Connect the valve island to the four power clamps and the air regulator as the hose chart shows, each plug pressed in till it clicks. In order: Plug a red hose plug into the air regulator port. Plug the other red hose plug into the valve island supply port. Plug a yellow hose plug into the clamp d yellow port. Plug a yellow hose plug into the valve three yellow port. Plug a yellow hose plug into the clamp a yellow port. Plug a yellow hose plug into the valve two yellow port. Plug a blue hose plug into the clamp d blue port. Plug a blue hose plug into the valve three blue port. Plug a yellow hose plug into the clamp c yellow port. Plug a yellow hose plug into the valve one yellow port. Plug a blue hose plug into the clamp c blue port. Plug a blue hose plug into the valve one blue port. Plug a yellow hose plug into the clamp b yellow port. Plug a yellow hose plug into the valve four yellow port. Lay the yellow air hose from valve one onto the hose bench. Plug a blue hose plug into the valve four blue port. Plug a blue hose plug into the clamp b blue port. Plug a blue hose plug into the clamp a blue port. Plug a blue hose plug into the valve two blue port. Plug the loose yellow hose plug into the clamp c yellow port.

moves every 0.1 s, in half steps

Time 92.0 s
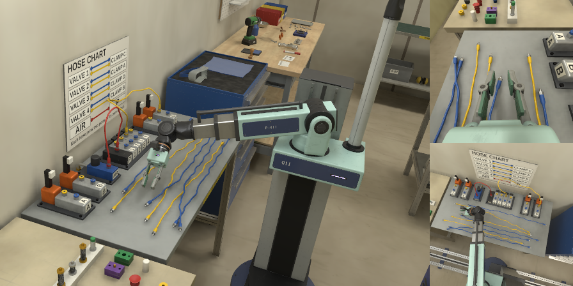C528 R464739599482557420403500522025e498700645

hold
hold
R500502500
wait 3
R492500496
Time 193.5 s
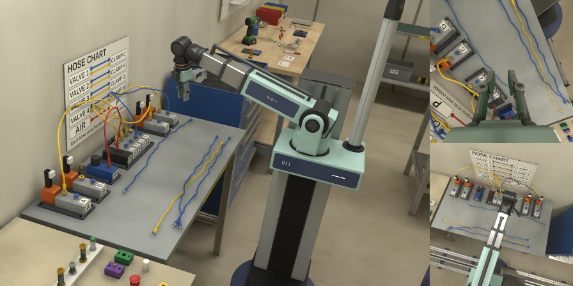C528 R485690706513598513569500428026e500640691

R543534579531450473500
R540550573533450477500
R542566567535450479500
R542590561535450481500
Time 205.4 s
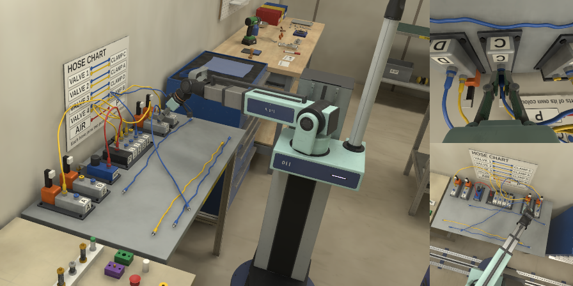C528 R458737747446582516471500404011e509688724

R500526500500500496500
R502526500500500500500
R502524500500500502500
R502522500500500502500
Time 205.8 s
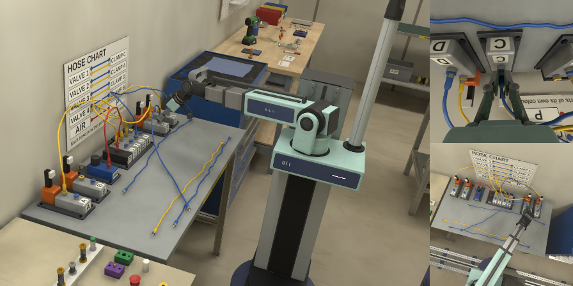C528 R458738747443581517471500404011e510689723

R502514500500500500500
R502506500
R502500500500500498500
R502494500500500500500
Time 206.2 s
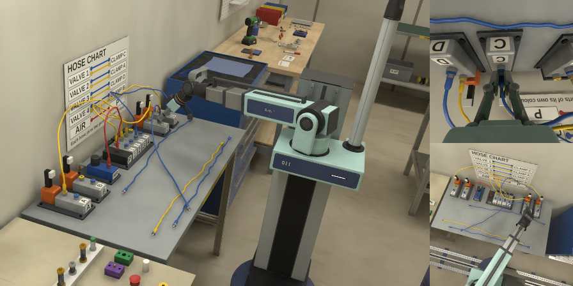C528 R458738747442580517471500404011e511689723

hold
hold
hold
R502494500500500500515
hold
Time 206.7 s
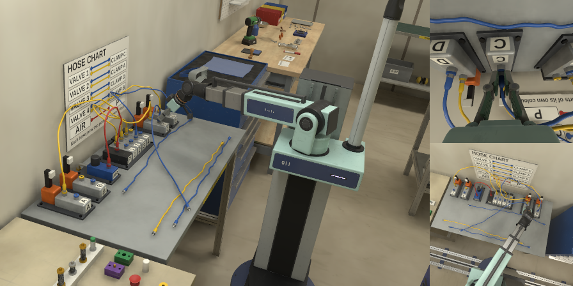C528 R458738747443580517471500404011e511689723

hold
hold
hold
hold
R502498500
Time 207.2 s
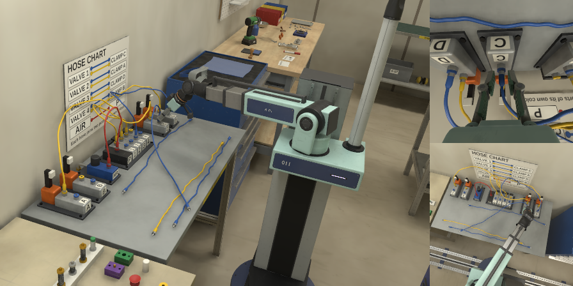C528 R458737747443580517471500404026e511688723

R506492500
R520474493
R538448487500502496500
R557418476498508488500
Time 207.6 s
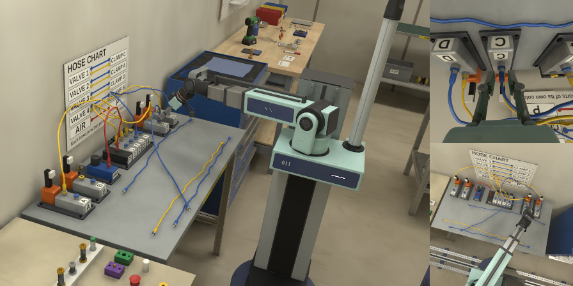C528 R461733746443580517471500404026e514685722

R571394464493512480500
R574384447489518470500
R570382428485522464500
R559388408483524459500
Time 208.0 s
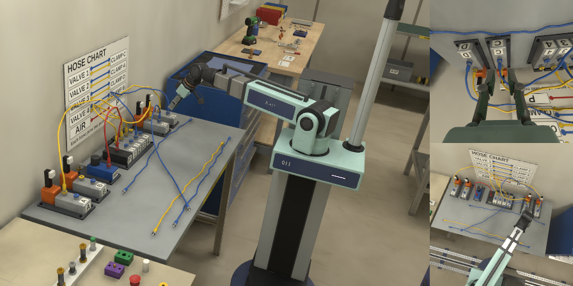C528 R473715738456588517463500407026e518666714

R544398386481526457500
R530412371479526457500
R517426357477526459500
R507438350477526461500
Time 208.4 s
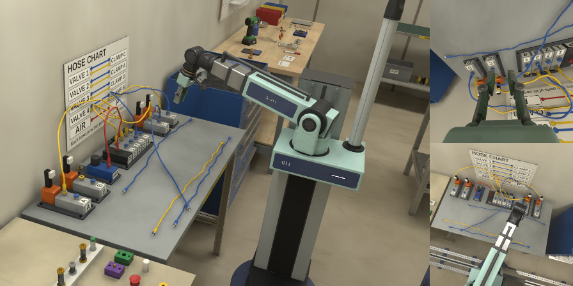C528 R479699718480597511449500414026e512649701

R499450344477524465500
R493460340481524471500
R489468336483524479500
R486476334485524482500
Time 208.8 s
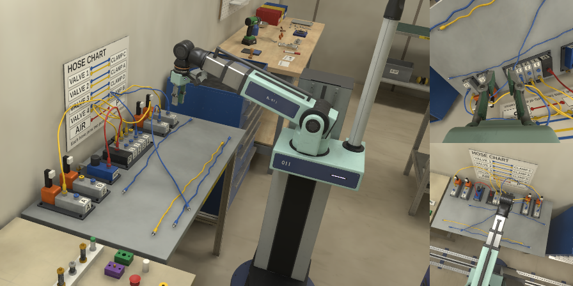C528 R478692693498600502438500422026e502641684

R484484334488522486500
R482492334485522484500
R480500335481524483500
R478510335475524479500
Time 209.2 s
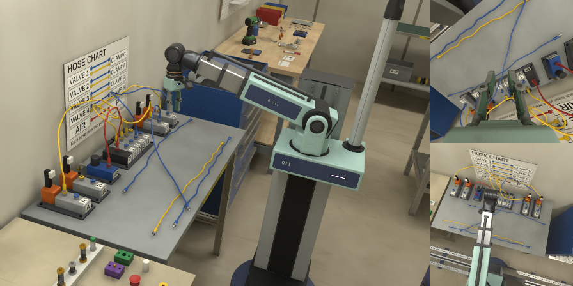C528 R476690666507600494428501431026e496640665

R476520335471524477500
R479534337465526475500
R481548341461526473500
R483564354457526471500
